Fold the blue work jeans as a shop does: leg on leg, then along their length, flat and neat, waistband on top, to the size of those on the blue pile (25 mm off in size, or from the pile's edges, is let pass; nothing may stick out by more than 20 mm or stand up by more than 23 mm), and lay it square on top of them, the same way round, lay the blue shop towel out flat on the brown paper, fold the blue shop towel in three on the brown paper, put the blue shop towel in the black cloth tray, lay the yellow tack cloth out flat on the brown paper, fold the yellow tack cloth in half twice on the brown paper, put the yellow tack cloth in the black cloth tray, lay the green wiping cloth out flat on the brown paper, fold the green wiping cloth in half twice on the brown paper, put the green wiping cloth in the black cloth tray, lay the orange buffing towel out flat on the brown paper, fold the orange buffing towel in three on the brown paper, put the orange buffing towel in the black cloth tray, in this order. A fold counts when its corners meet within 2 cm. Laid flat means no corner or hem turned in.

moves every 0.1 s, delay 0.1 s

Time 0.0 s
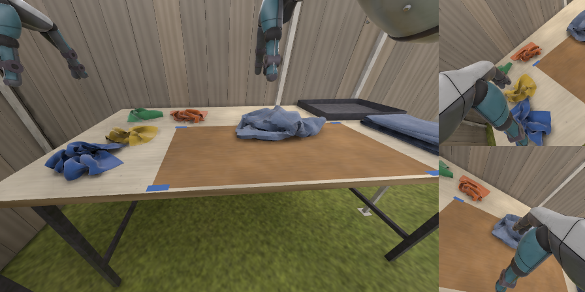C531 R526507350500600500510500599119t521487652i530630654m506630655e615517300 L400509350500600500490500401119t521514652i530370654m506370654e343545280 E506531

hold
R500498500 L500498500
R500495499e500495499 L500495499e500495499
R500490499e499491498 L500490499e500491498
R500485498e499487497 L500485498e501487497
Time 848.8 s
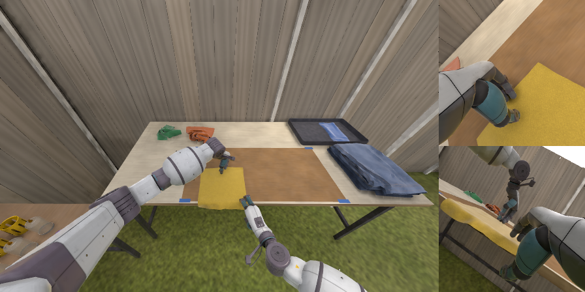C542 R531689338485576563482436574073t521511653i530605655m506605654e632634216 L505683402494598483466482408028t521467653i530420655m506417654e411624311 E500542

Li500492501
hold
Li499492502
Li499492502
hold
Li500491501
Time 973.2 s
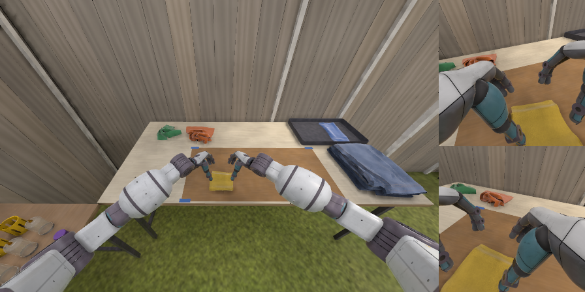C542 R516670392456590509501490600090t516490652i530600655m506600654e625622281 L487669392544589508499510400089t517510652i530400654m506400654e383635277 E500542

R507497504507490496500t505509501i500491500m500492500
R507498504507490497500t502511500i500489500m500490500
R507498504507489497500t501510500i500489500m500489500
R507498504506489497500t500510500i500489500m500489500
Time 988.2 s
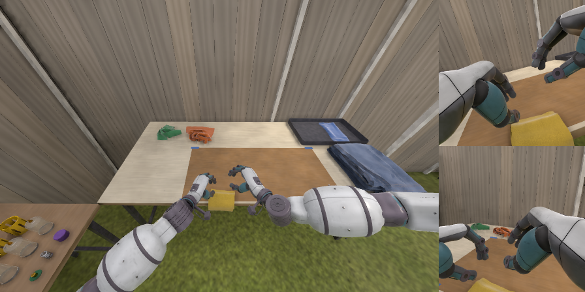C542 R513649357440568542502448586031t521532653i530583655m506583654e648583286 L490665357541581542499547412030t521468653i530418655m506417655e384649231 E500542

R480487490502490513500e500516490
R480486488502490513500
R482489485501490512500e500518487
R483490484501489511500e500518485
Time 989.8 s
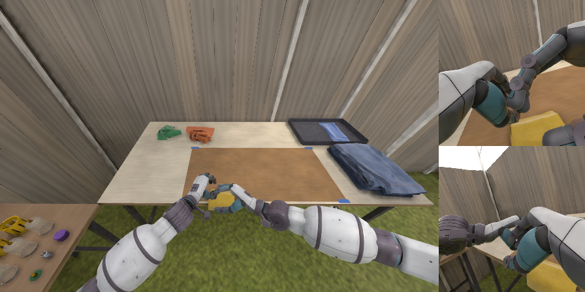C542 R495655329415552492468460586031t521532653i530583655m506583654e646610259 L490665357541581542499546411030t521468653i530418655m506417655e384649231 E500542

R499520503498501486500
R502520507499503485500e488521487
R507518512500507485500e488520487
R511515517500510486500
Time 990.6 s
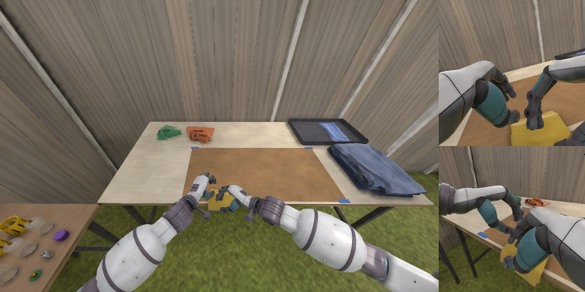C542 R501671339441581501472479594031t521532653i530583655m506583654e636626249 L490665357541581542499547412030t521468653i530418655m506417655e384649231 E500542

R511495520501516493500
R511493518501516495500e483518494
R511490517502515496500
R510491515502514496500e485513497
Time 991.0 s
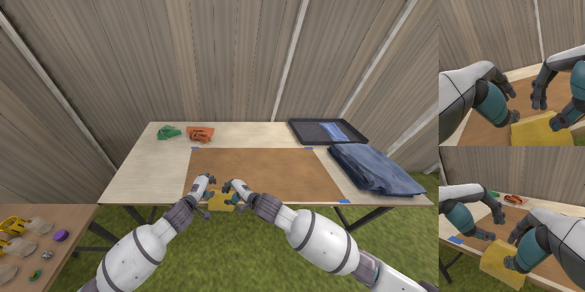C542 R508670348451586514493480598031t521532653i530583655m506583654e630634246 L490665356541581542499547412030t521468653i530418655m506417655e384649230 E500542

R510492513502513497500
R510491511502512498500
R508493508501510499500e490508498
R506494506501508499500
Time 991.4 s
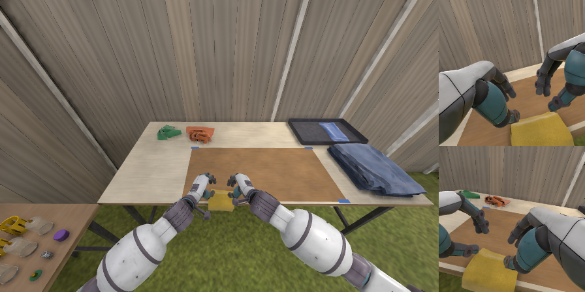C542 R513666355458587525512478597031t521532653i530583655m506583654e624639245 L490665357541581542499547411030t521468653i530418655m506417655e384649231 E500542

R505495505501505499500
R503498502500503499500
R501499501500502500500
hold
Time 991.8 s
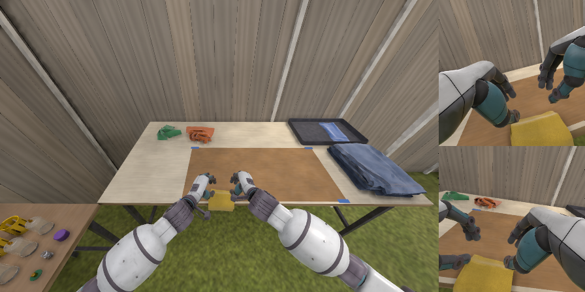C542 R516664358462588529520477595031t521532653i530583655m506583654e622641245 L490666357541581542499547411030t521468653i530418655m506417655e384649231 E500542

hold
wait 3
R500499500
hold
hold
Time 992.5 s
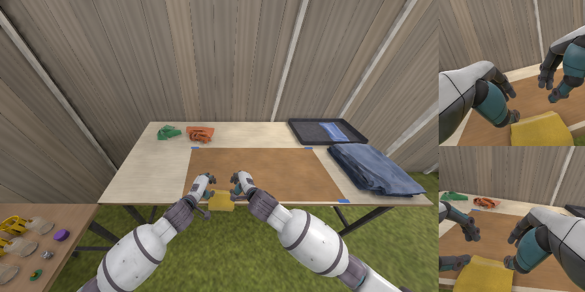C542 R516664358462588529521477595031t521532653i530583655m506583654e621641244 L490665357541581542499547412030t521468653i530418655m506417655e384649231 E500542

R499500500i500501500m500501500 Li500499500
R497504500t500496500i500504500m500505500 L501503501497502500500t500503500i500496500m500496500
R495508500t500493500i500508500m500508500 L503506502494505500500t500507500i500492500m500493500
R494510499t500489500i500510500m500510500 L502507503492507500500t500510500i500490500m500490500
R494509499t500492500 L502508503492507500500i500492500m500492500
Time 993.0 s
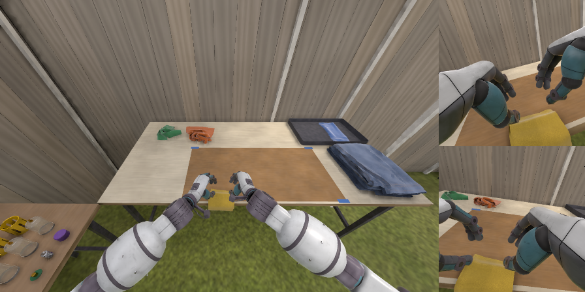C542 R515666358462588530521477595038t521529653i530587655m506587654e620642244 L490667357543582537496543410036t521470653i530414655m506413655e381647235 E500542

R494509499e497503500 L503507503492506500500
R495509499 L504507502492506500500
R495509499 L503507502492507500500
R494510499501499500500 L503507502493507499500
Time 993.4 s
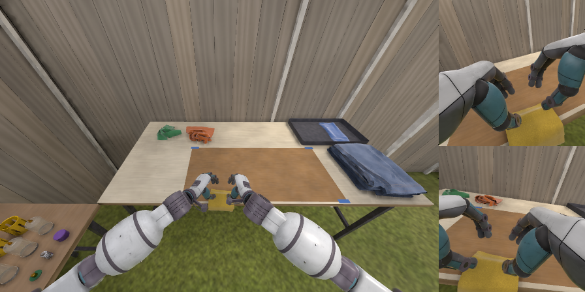C542 R512670357462588529521477595052t521522653i530594655m506594654e618644243 L492670357545586523487532406052t521478653i530406655m506406655e375641246 E500542

R495511499 L502509502494505499500
R497513499500500500500 L501511501496503500500
R499514499 L501513499498502500500
R500513499 L500514499e499499501
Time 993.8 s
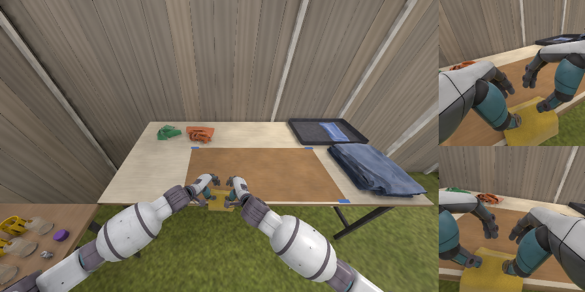C542 R510675357462587530521477595052t521522653i530594655m506594654e616646242 L493675357547587512480524405052t521478653i530406655m506405655e372637253 E500542

R501508499 L500509499
R500503500
hold
hold
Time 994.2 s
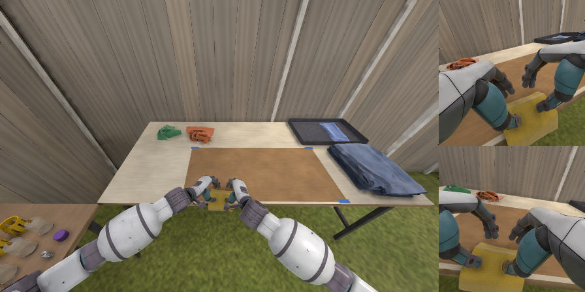C542 R510678356462587530521477595052t521522653i530594655m506594654e615646240 L493678357547587511480523405052t521478653i530406655m506405655e372637253 E500542

R500503499 L500504500
R500506500 L500507500
R500508500 L500507500
R500507500 L500506500
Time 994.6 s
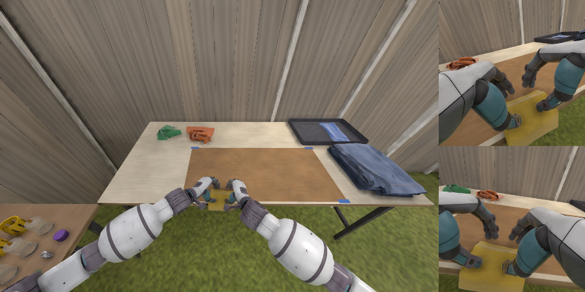C542 R510680356462587530521477595052t521522653i530594655m506594654e614647240 L493680357547587511480523405052t521478653i530406655m506405655e372637253 E500542

R500508500 L500507500
R500507500 L500507500
R500505500e501499501 L500506500t500501500
hold
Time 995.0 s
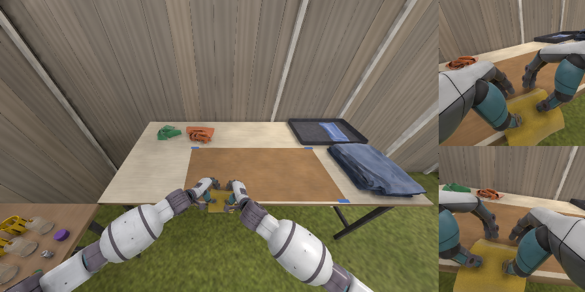C542 R510682357461587530521477595051t522523653i530594655m506594654e614647240 L493682358547587511480523405051t522477653i530406655m506405655e373638253 E500542

Lt500503500
Rt499497501
Rt498496501 Lt499504500
hold
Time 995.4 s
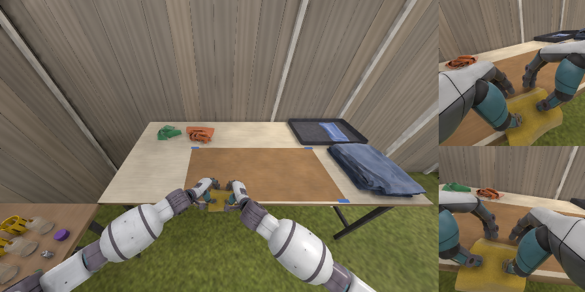C542 R510682357461588529520477595050t522524653i530594655m506594654e615646240 L493682358547588511479523405050t523476653i530406655m506405655e373638253 E500542

Rt498495500 Lt498505501
hold
Rt498494500 Lt497506501
R500504501t497494500
hold
L501505500500500500500t497506501
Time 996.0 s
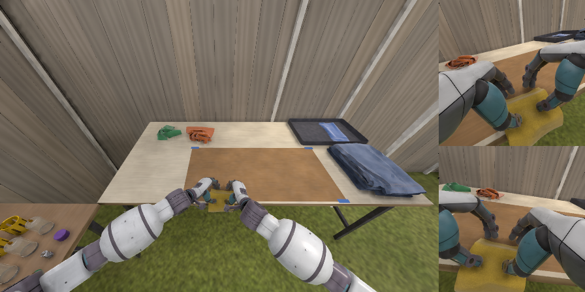C542 R510682357461588529521477595051t522523653i530594655m506594654e615646240 L493682358547588511479523405051t522477653i530406655m506405655e373638253 E500542

R500505501499500500500t497494501 L501505501499500500500t497507501
R500505502498500500500 L501505501498500501500
R500505502498500500500t496493501 L501506501498500501500
R500505501498500500500 L500506500498500500500t497507500
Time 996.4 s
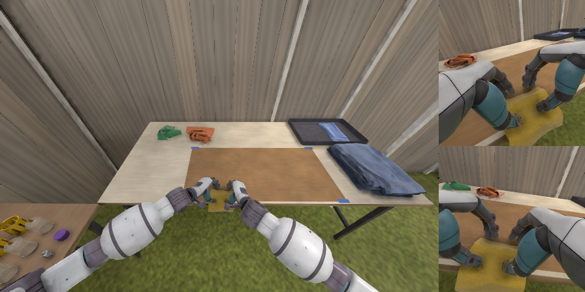C542 R510683357461588527521480596051t522523653i530594655m506594654e615646241 L493682358546588508479520404051t522477654i530406655m506405655e372637255 E500542

Rt496493500 Lt497507500
Rt496492500
Lt496508500
Rt495491500 Lt496509500
Li500508501m500508501
Li501506501m499506502
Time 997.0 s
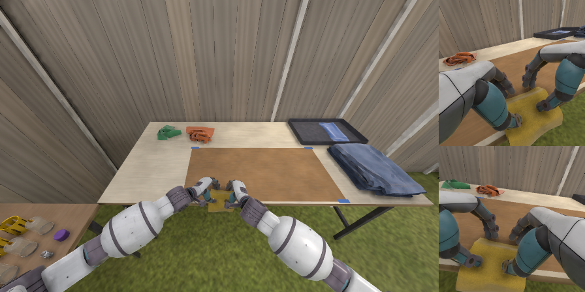C542 R510683357461588525521482596052t522523653i530594655m506594654e615646242 L493683358546588506479518404051t522477653i530406655m506405655e372636256 E500542

Li501506501m499507502
Rt495492501 Li501506501m499507502
Li500506501m500507501
Li500506501m500508500
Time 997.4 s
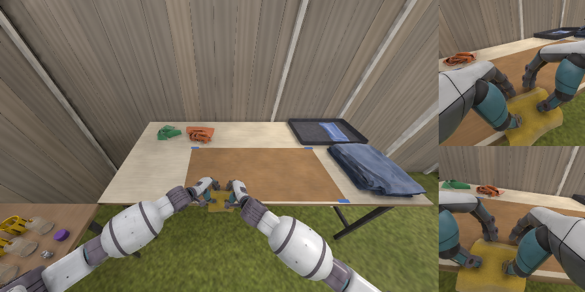C542 R510683357461588525521482596052t522522653i530594655m506594654e615646242 L493683358547588507479518404044t522478653i531413656m505414657e372636256 E500542

Li500506500m501510498
Rt495491500 Li499508499m501510498
Li499509499m501510498
Li499509498m500507498
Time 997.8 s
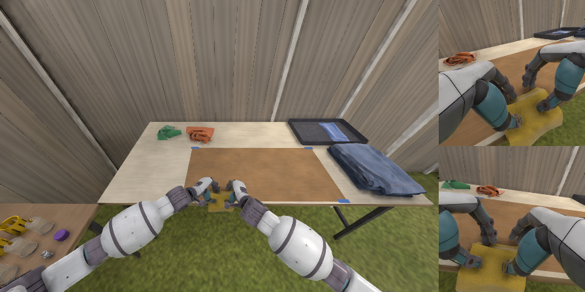C542 R510682357461588525521482596052t522522654i530594655m506594654e615646242 L493683358547588507479518404035t522478653i531421657m506425656e372637256 E500542

Li500507499
Li500505499
Rt494491499
hold
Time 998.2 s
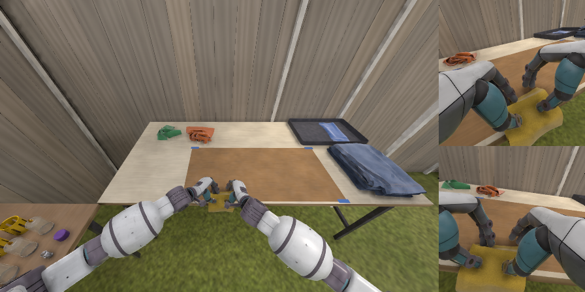C542 R510682357461588525521482596053t522521654i530594655m506594654e615646242 L493683358547588507479518404027t522478653i530431655m506431654e372637256 E500542

Ri500499500m500499500
Ri501494501m499494502
Rt495493500
Ri501494501m499493502
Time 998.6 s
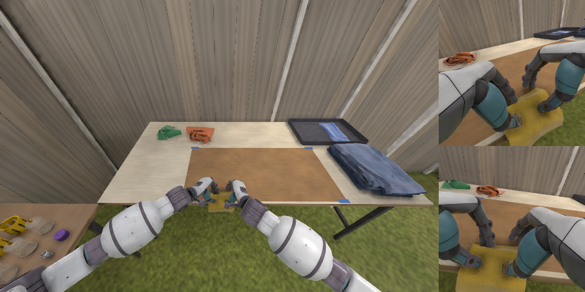C542 R510682357461588525521482596051t521520653i530591655m505591656e615646242 L493683358547588507479518404027t522479653i530432655m506431654e372637256 E500542

Ri500494500m500493501
Ri500494500m500493501
Ri500494500m500492500
Ri500494500m501491499
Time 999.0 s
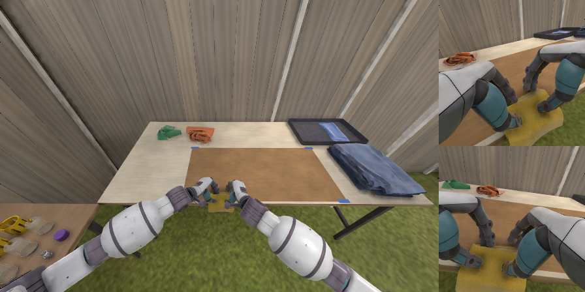C542 R510683357461588525521482596043t521520653i531584656m505583657e615646242 L493683358547588507479518404027t522479653i530432655m506431654e372637256 E500542

Ri500494500m501490498
Ri499494500m501490498
Ri499494500
Ri499493499m500496499
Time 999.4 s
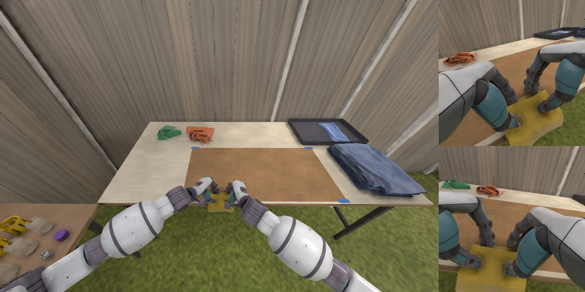C542 R510683357461588525521482596034t521520653i530577656m506571655e615646242 L493683358547588507479518404027t522479653i530432655m506431654e372637256 E500542

Ri500492499
hold
hold
hold
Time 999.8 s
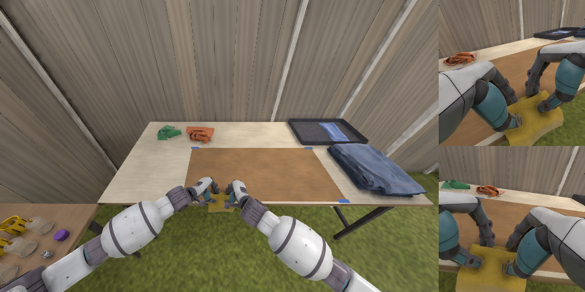C542 R510683357461588525521482596029t521520653i530568655m506569655e615646242 L493683358547588507479518404027t522479653i530432655m506431654e372637256 E500542

hold
R500504499504500499500 L500504498504500500500
R500504498508500498500 L500503497508500499500
R500504497509500498500 L500503496509500498500
R499504496509500498500 L499504497509500498500
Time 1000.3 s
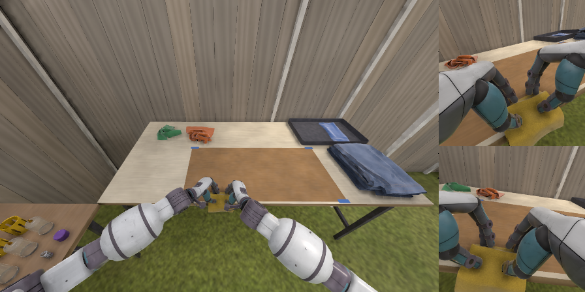C542 R510682357461587530520477595029t521519653i530568655m506569655e614647240 L493682357547588511479523405028t522480653i530432655m506431654e373638253 E500542

R499504498510500497500 L500504497509499498500
R500504498510500497500 L500504497509499498500
R500504498509501498500e493505483 L500504497509500498500
R500505498509501498500 L500504498509500498500
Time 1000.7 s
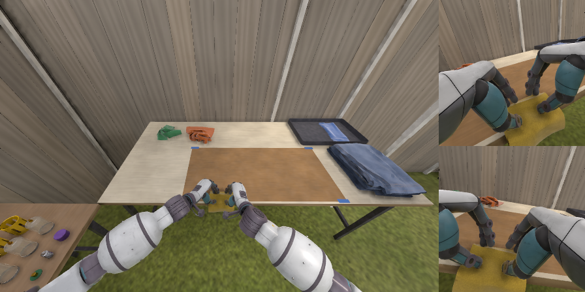C542 R510681356464584540519464591029t521519653i530568655m506569655e612649234 L493681357550584522481535409028t522480653i530432655m506431654e374641245 E500542

R500504499510500498500 L500504498509500498500
R500505499509500498500 L500505498509500499500
R500506500506500498500
L500506501
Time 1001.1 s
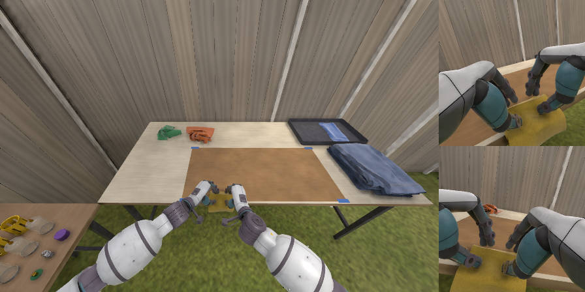C542 R510680356466579550519454586029t521519653i530568655m506569655e610650228 L493680356552579532481547414028t522481653i530432655m506431654e377644237 E500542

hold
hold
hold
R501504505496500500500 L500504503496500501500
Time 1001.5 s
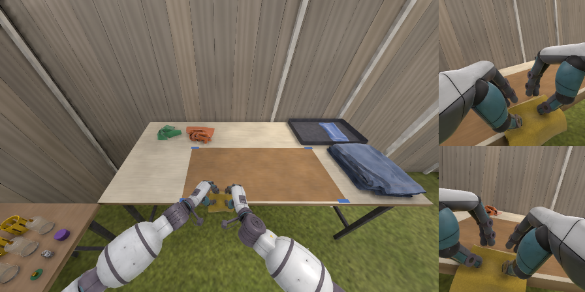C542 R510680355466579551519452586029t521520653i530568655m506569655e609651227 L493680356552579533481548414028t522481653i530432655m506431654e378645236 E500542

R501502506491500502500 L500502504491500502500
R501499507488500502500 L501499506488500502500e487486531
R501497505487500502500 L501497504487500502500
R501495504487500502500 L500495503487500503500
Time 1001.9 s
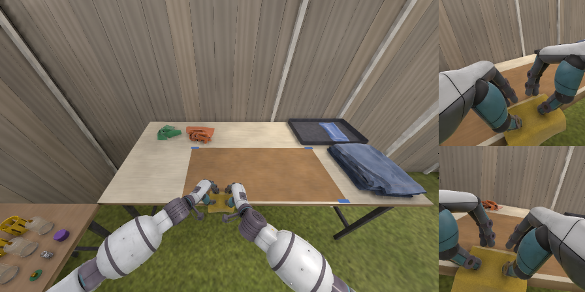C542 R510680356464583542520463591032t519516653i530568655m506569655e612649232 L493680356550583523481537409031t520484654i530432655m506432654e374641244 E500542

R501495503487500503500 L500494502487500503500
R501497503487500503500e509490525 L500497503487500503500
R502499504487499502500 L501500503487501503500
R502500506487499502500 L501500505487501503500
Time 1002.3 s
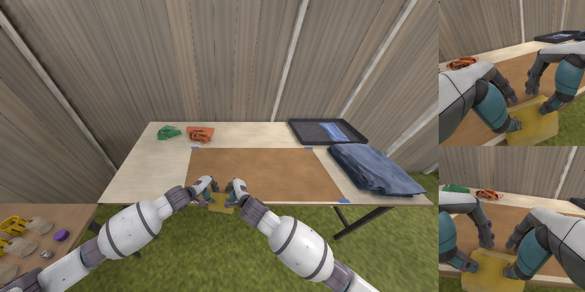C542 R510678357460588526522482596035t516513653i530568655m506569655e615646243 L493678357546588507480518404034t518486653i530432655m506432654e372636257 E500542

R502500506487500503500 L501500505486500503500
R501500505486500503500 L501500504486500503500e503490528
R501500504487500502500 L501500504488500503500
R501500503492500501500 L500500503493500502500
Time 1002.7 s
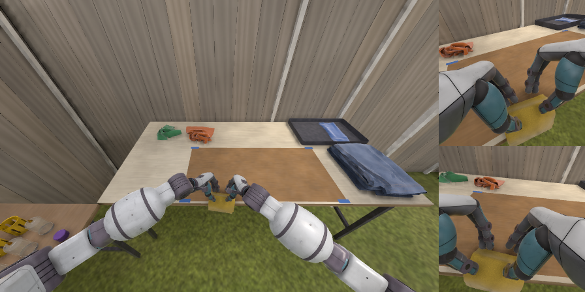C542 R511678359457590508522502598035t516513653i530568655m506569655e616643252 L493678358543590489479498402034t518486653i530432655m506432654e372632268 E500542

hold
hold
hold
hold
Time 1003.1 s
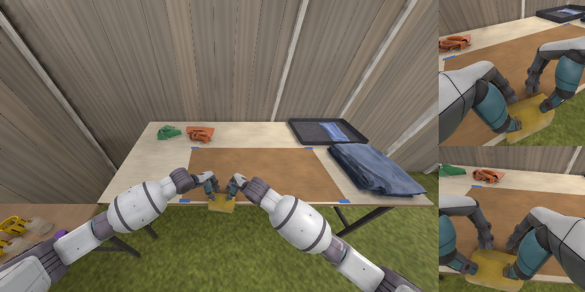C542 R511678359456590502521509597035t516513653i530568655m506569655e616642256 L493678359541590484479492403034t518486653i530432655m506432654e373630271 E500542

R500501500
hold
R500502499 L500502500
hold
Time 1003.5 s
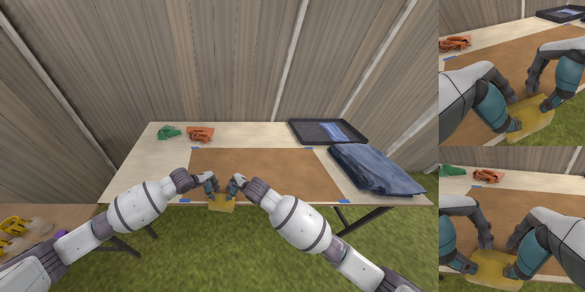C542 R511678359456590502521509597035t516513653i530568655m506569655e616642256 L493678359541590484479492403034t518486653i530432655m506432654e373630271 E500542

hold
hold
R500503499 L500503498
R499505497 L500505497
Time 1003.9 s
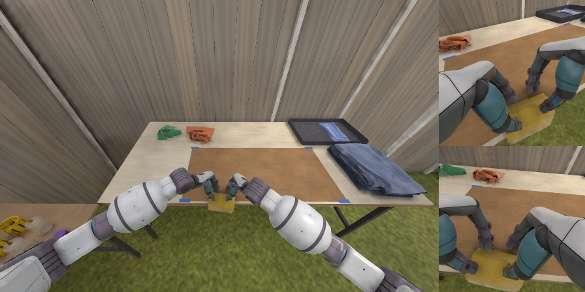C542 R511678359456590502521509597035t516513653i530568655m506569655e616642255 L493678359541590484479492403034t518486653i530432655m506432654e373630271 E500542

R499505496 L500505496
R499505496 L499505496
R499505496 L499505496
R499505496 L500505497
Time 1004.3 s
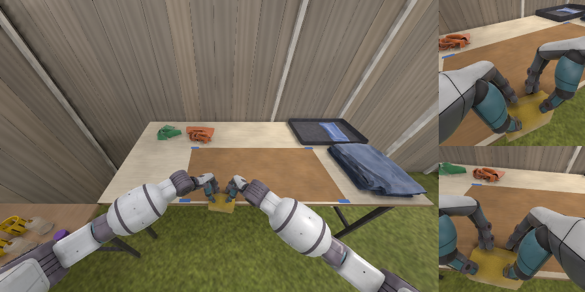C542 R510680357456590502521509597035t516513653i530568655m506569655e616642254 L493680357541590484479492403034t518486653i530432655m506432654e373631270 E500542

R499505496 L500505497
R500506496 L500505497
R500506498 L499506498
R500505499 L500506499
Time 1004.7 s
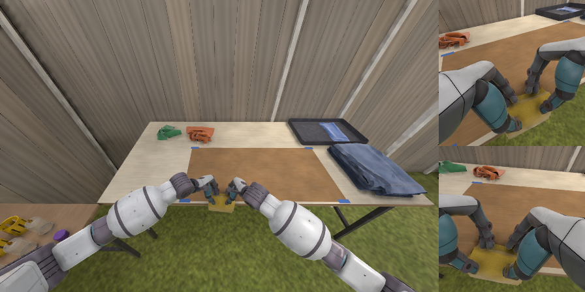C542 R510682356456590502521508597035t516513653i530568655m506568654e616643252 L493682356541590484479492403034t518486653i530432655m506432654e373632269 E500542

R500505499 L500505499499500500500
R500505499
hold
hold
hold
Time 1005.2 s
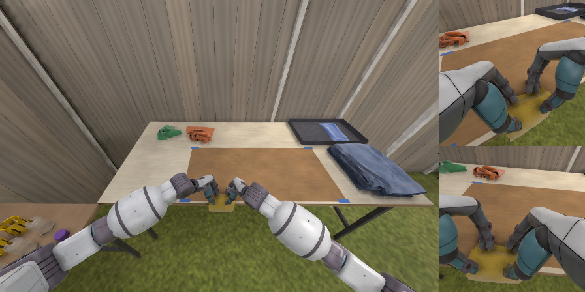C542 R510683356456590502521508597034t516513653i530568655m506566653e616643252 L493683356541590483479492403033t518486653i530432655m506434653e373632269 E500542

hold
R500501499
R501497499
R501495500
R500493501
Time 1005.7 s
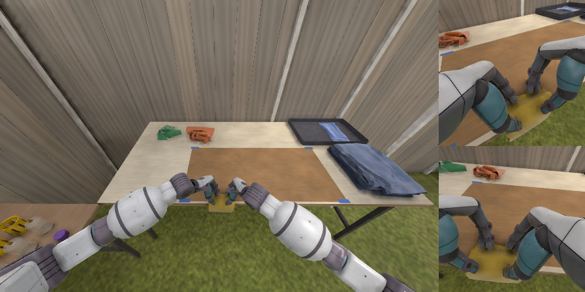C542 R510682355456590502521509597034t516513653i530568655m506568654e616643252 L493683356541590483479492403032t518486653i530432655m506434652e373632269 E500542

R501494499
R502497496
R502500495
R502502495
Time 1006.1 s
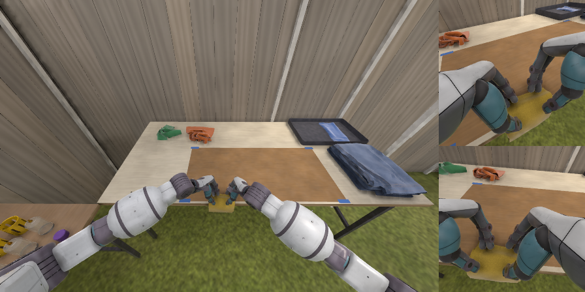C542 R511680354456590502521509597035t516513653i530568655m506568655e617642252 L493683356541590483479492403032t518486653i530432655m506434652e373632269 E500542

R501505497
R501507499e503498499
R501508500
R501507500
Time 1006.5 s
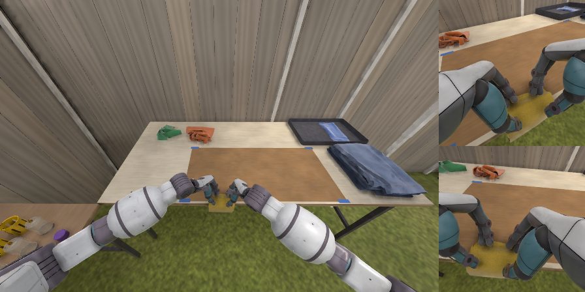C542 R512682353456590502522508597035t516513653i530568655m506568654e618642251 L493683356541590483479492403032t518486653i530432655m506434653e373632269 E500542

R500506499
hold
hold
hold
R500504504 L500503504
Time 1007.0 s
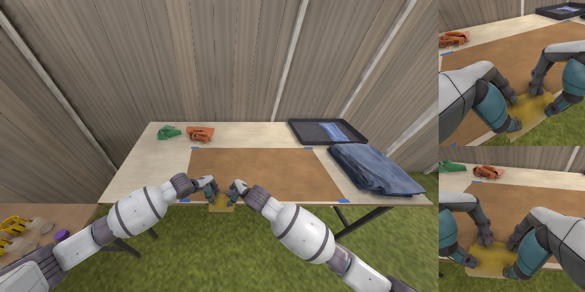C542 R512683354456590502521508597033t516513653i530568655m506566653e618642251 L493683356541590483479492403032t518486653i530432655m506434653e373632269 E500542

R500504510 L499503508
R500503513 L499502511
R500503514 L499502512
R500503514 L500502512
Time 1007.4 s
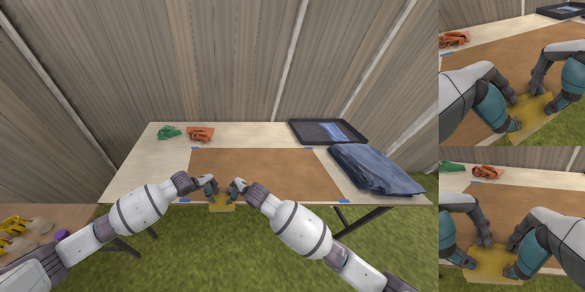C542 R512683358456590502522508597032t516513653i530568655m506563652e617642253 L493683359541590483479491403031t518486653i530432655m506436652e374632270 E500542

R500502513 L500502511
R500502513 L499502511
R499502513 L499502511
R499502514 L499502512
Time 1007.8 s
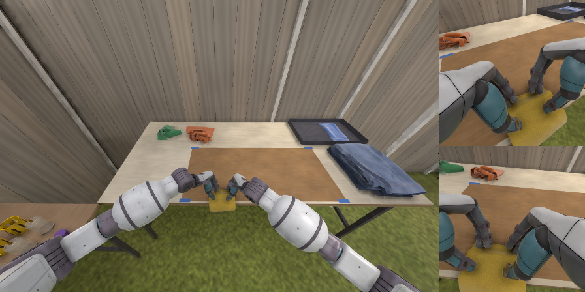C542 R512683363456590502521509597032t516513653i530568655m506563652e615642256 L493683364541590483479491403031t518486653i530432655m506436652e375632273 E500542

R500502514 L499502512
R500502513 L499502511
R500503512e499498509 L500502510
R500503508 L500502507
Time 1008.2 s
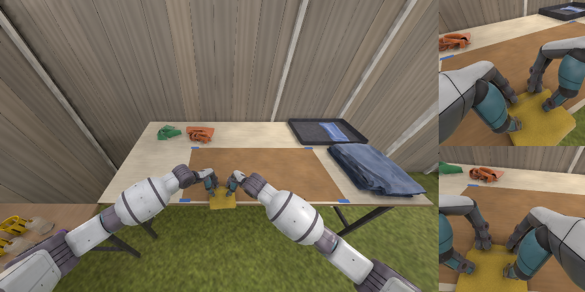C542 R511683369456590502521509597032t516513653i530568655m506564652e613642260 L493683369541590483479491403032t518486653i530432655m506436652e377631276 E500542

L500502503
hold
R500502500
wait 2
R500503507 L500502507
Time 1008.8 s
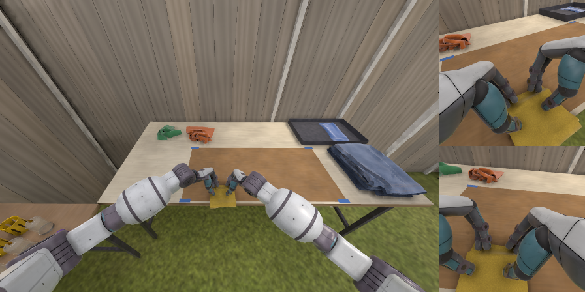C542 R512683370456590502522509597032t516513653i530568655m506564652e613642262 L493683370541590483479491403032t518486653i530432655m506436652e377631277 E500542

R500503512 L500502513
R500503515 L500502516e504496511
R500502515 L500502516
R500503515 L499502516
